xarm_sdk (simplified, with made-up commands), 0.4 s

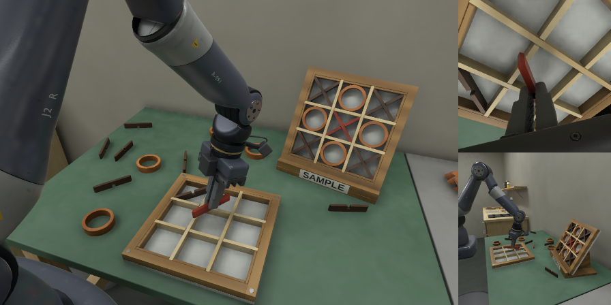R 416 -140 67, -22 16 -96, -62 -78 1, 6. Base. Camera -3 -308 506, 78 25 -57, 32 -95 2
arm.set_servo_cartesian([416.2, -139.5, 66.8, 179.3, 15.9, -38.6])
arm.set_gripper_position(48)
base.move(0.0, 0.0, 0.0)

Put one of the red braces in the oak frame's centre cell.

arm.set_servo_cartesian([403.6, -150.6, 58.5, 179.8, 15.9, -44.3])
arm.set_gripper_position(2)
base.move(0.0, -0.1, 0.0)
